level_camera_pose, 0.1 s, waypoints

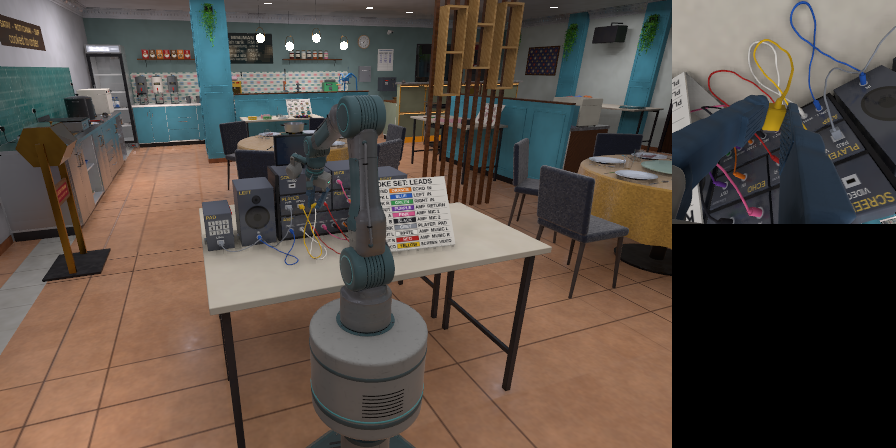R -93 484 1480, -10 94 32, -87 -24 43, 18. Base. Camera 1511, 0 36 93, 100 1 0
R477621620490594532413476543018 B500500500

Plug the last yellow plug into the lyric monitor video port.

R475620621487594531410476536000
